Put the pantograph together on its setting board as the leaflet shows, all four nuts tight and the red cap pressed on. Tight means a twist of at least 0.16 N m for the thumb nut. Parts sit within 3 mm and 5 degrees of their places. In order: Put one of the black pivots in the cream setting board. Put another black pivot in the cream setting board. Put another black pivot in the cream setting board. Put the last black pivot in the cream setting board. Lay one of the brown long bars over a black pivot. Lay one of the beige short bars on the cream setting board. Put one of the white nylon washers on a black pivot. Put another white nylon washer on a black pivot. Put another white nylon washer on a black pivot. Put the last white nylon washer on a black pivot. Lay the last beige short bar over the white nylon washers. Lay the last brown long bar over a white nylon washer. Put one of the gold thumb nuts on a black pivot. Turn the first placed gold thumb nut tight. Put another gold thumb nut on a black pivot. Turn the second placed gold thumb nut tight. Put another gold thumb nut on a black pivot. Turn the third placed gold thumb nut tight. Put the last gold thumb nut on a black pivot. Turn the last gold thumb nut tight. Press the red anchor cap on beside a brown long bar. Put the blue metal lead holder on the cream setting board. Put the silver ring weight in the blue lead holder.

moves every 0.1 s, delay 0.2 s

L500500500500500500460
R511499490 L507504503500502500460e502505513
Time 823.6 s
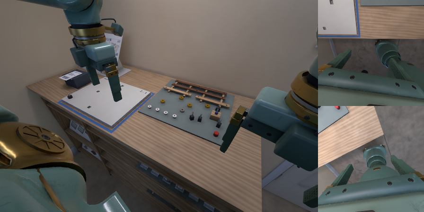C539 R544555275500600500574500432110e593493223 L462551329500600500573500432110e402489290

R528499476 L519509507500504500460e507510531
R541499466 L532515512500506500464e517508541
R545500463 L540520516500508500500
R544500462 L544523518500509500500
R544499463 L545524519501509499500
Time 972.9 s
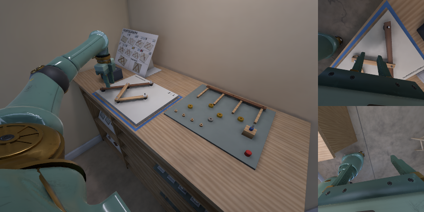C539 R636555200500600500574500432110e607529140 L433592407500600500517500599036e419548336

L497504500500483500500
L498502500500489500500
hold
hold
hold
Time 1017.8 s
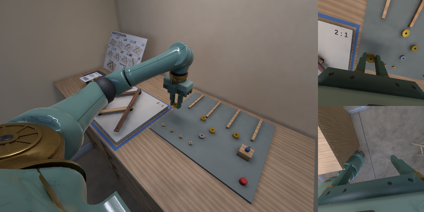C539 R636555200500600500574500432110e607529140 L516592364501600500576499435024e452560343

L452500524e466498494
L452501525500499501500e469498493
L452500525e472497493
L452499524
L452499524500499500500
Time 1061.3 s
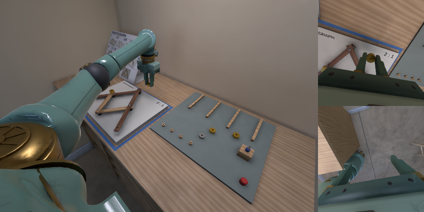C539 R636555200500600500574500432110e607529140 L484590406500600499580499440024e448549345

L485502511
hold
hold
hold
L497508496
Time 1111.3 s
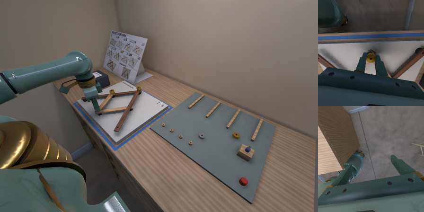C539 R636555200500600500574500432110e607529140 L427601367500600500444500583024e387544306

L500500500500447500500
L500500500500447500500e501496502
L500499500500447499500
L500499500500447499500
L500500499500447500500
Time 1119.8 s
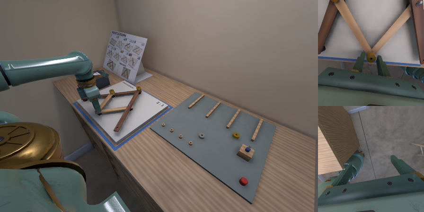C539 R636555200500600500574500432110e607529140 L427601367499600500571500429034e388535307

L500499500500447500500
L500500500500447500500e501496501
L500500500500447500500
L500500500500447500500
L499499500500447500500
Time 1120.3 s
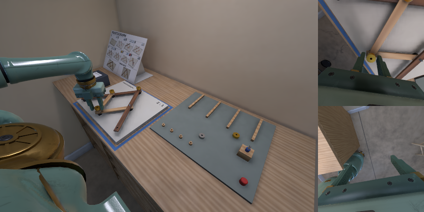C539 R636555200500600500574500432110e607529140 L427601367500600500598500520034e388533307

L499499499500447500500e500496499
L500500499500447500500
L500500500501447500500
L499500500501447500500
L500499500500450500500e501496500
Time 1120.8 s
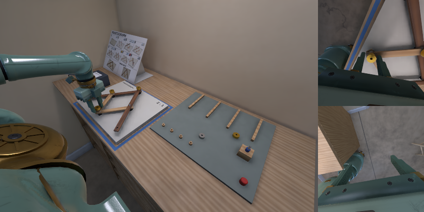C539 R636555200500600500574500432110e607529140 L428601367500600499537501593034e389530308

L500499500500469499500
L501500500500489499500
L500500499500498500500
hold
hold
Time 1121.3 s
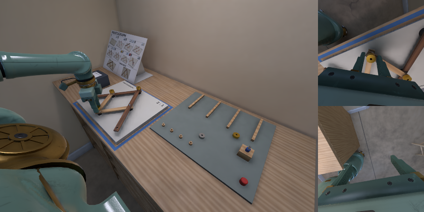C539 R636555200500600500574500432110e607529140 L427601367501600500481500598034e390527308

L500500500500523500486
L500500500500544500500
L500500500500553500500
L500500500500553500500e498510500
L500500500500553500495
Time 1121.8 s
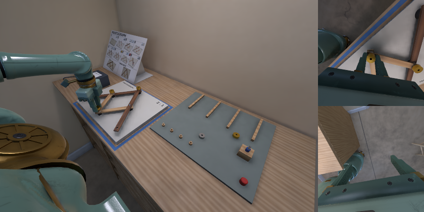C539 R636555200500600500574500432110e607529140 L427601367500600500522500598024e390528308

L500500500500554500500
L500500500500554500500
L500500500500553500500e499507500
L500500500500553500500
L500500500500553499500
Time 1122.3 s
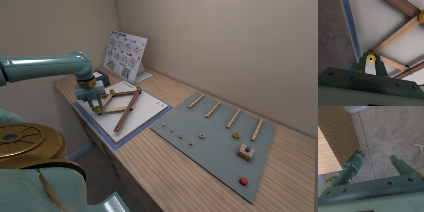C539 R636555200500600500574500432110e607529140 L427601367500600500594500535024e389531307

L500500500500553500500
L500500500500553500500e500507501
L500500500500554500500
L500500500500553500500
L499500499500553500500e499505499
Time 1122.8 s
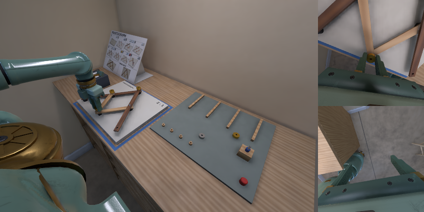C539 R636555200500600500574500432110e607529140 L427601367500600500581500441024e388534307

L499500499500553500500
L499500499500553500500
L499500499500553501500e500508501
L499500500500554501500
L500500500500553500500
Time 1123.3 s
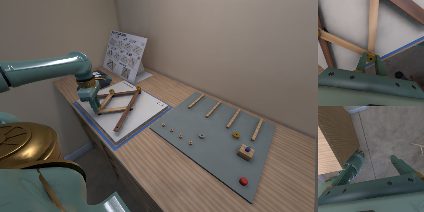C539 R636555200500600500574500432110e607529140 L427601367500600500496500400024e388536307

L500500500500553500500
L500500499500553500500e500505500
L500500499500553500500
L499500500500554500500
L499500500500554500500e499506499
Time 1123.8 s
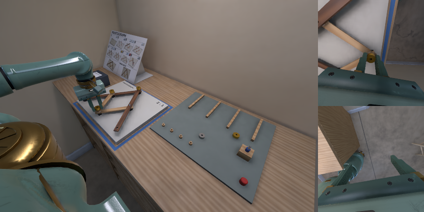C539 R636555200500600500574500432110e607529140 L427601367500600500414500448024e388539307

L499500500500553500500
L499500500500553500500
L500500500500553500500e500506500
L500500500500553500500
L500500500500549500500
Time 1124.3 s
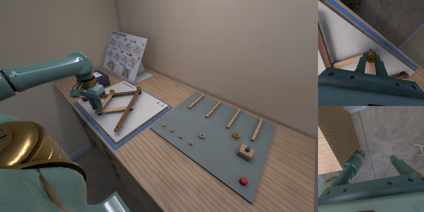C539 R636555200500600500574500432110e607529140 L427602367500600500410500543024e388542307

L500500500500532500500
hold
hold
hold
L500500500501478500514e500501500
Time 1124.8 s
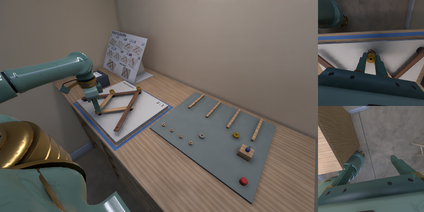C539 R636555200500600500574500432110e607529140 L427602367500600500448500585024e388544307

L500500500501456500510
L499500500500447499500
L500500500500447499500e500496500
L500500500500447500500
L500499500500447500500
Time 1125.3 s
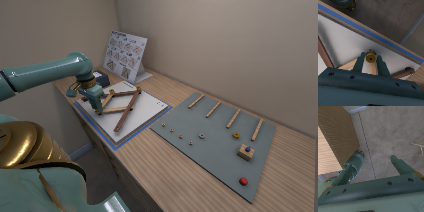C539 R636555200500600500574500432110e607529140 L427602367500600500408500540034e387542306

L500499499500447500500e500496500
L500499499500447500500
L500500500500446500500
L500500500500446500500e500496500
L500499500500447500500
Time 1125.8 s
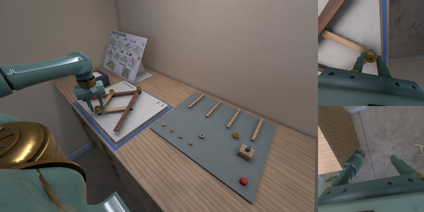C539 R636555200500600500574500432110e607529140 L427601367500600501416500446034e387540306

L500499500500447500500
L500500500499447500500e500496500
L500500500499447500500
L500500500500447500500
L500500499500447500500
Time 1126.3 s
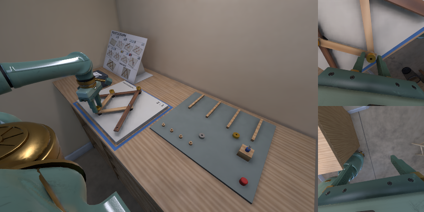C539 R636555200500600500574500432110e607529140 L427602367500600500499500400034e388537307

L499499499500447500500e500498500
L500499500500447500500
L500499500500447500500
L500500499500447500500
L500500499500447500500e500496499
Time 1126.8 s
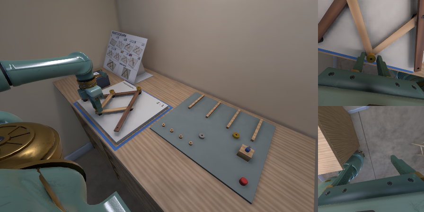C539 R636555200500600500574500432110e607529140 L427602367500600500583500444034e388535307

L500500500500446500500
L499499500500446500500
L499499500500447500500e500494499
L500500500500447500500
L500500500500447500500
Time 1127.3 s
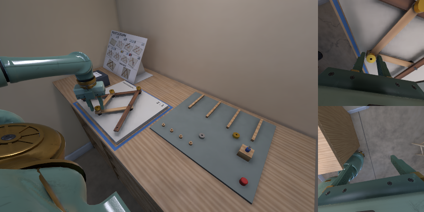C539 R636555200500600500574500432110e607529140 L427601367500600500592500539034e389532308

L500500500501447500500e500496499
L500500499501447500500
L500499500500447500500
L500499500500451499500
L500500500500469500500
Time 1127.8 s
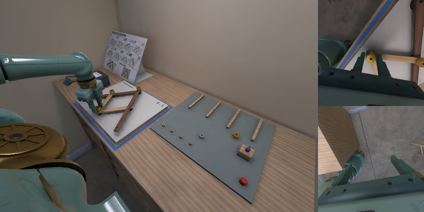C539 R636555200500600500574500432110e607529140 L428602367500600500518500598034e389529308

L499500499500488500500
hold
hold
L500499500500523500486e498506499
L500499500500544500500
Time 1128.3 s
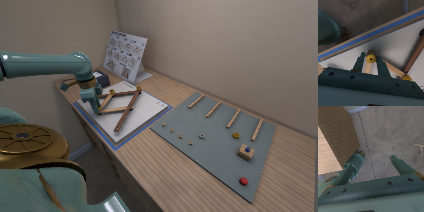C539 R636555200500600500574500432110e607529140 L427602367500600500480500598034e390527308

L500500500500553500500
L500500500500553500500e498507499
L500500500500553500500
L500500500500553500495
L500500500500553500500e499508500
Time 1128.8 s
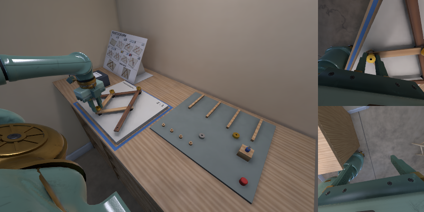C539 R636555200500600500574500432110e607529140 L428602367500600500557500582024e389530308

L500500500500553500500
L500500500500553500500
L500500500500553500500
L500500500500553500500e500506501
L500500500500554500500
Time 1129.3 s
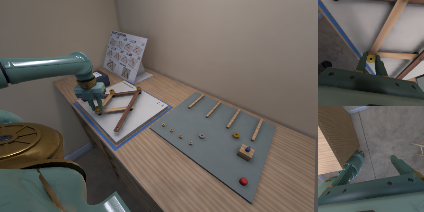C539 R636555200500600500574500432110e607529140 L427602367500600500600500498023e389533307

L500499500500553500500
L500499500500553500500e499505499
L500499500500553500500
L500499500500554500500
L500500500500553500500e498507498
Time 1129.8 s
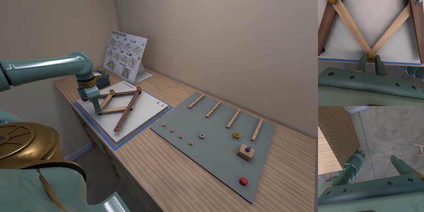C539 R636555200500600500574500432110e607529140 L427602367500600499553500415023e388535307

L500500500501553500500
L500499500500553500500
L500499500500553500500
L500499500500553499500e500506500
L500499500500553499500
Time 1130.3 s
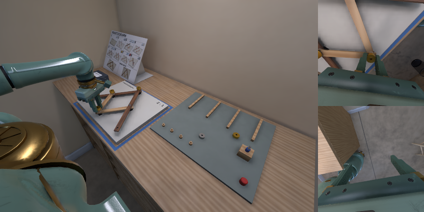C539 R636555200500600500574500432110e607529140 L427602367499600500458499409023e388538307

L500499500501553500500
L500500500501554500500e499506499
L500500500500553500500
L500499500500553500500
L500499500500553499500e500506500
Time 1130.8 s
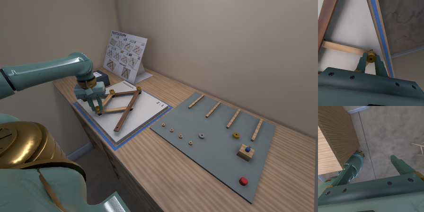C539 R636555200500600500574500432110e607529140 L427602367500600500401500485023e388541307

L500499500500553499500
L500499500500553500500
L500500500501549500500e500507500
L500500500500532500500
hold
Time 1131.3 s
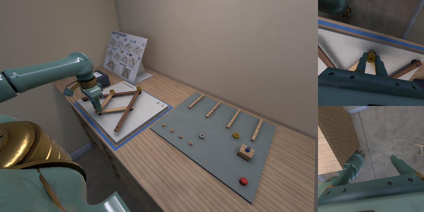C539 R636555200500600500574500432110e607529140 L428602367500600500432500573023e388543307

hold
hold
L500499500501478499515
L500499500501456499510
L500499500500448500500
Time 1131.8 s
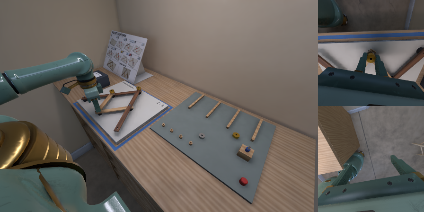C539 R636555200500600500574500432110e607529140 L428602367500600500444500583023e388545307

L500500500500447500500e500496500
L500500500500447500500
L500499500500447500500
L500499500500447500500e501496502
L500500500500447500500
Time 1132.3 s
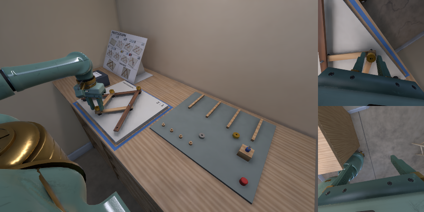C539 R636555200500600500574500432110e607529140 L427601367500600500400500501033e387541306

L500500500500447500500
L499500499500447500500e500498500
L499499499500447500500
L499500499500447500500
L500500499500447500500
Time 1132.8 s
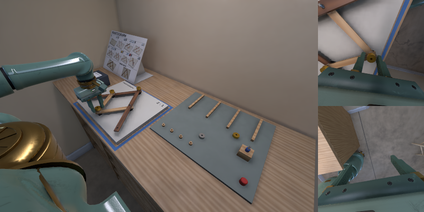C539 R636555200500600500574500432110e607529140 L427602367500600501444500417033e388540307

L500500500500447500500
L500500500500447500500e501497501
L500500500500447500500
L500499500500447500500
L500499500500447500500e500497500
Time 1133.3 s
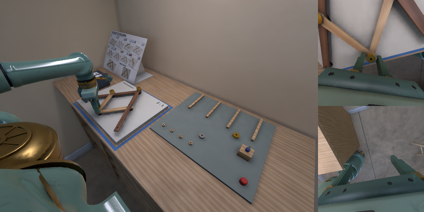C539 R636555200500600500574500432110e607529140 L427602367499600500538500407033e388536307

L500499499500447499500
L500500499500447499500
L500500500500447500500
L500499500500447500500e502496502
L500499500500447500500
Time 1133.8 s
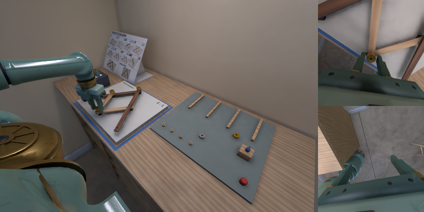C539 R636555200500600500574500432110e607529140 L427602367500600500598500481033e388534307

L500500500500447500500
L500500500500447500500e501497501
L499499499500447500500
L500499500500447499500
L500500500500447500500
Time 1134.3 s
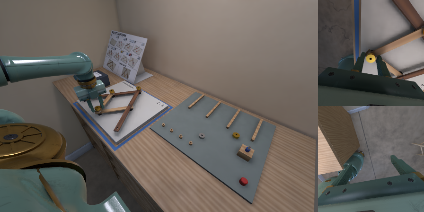C539 R636555200500600500574500432110e607529140 L428602367500600499570500571033e389531308

L499500500500447500500e501495500
L500499499501451500500
L500499499501469500500
hold
hold
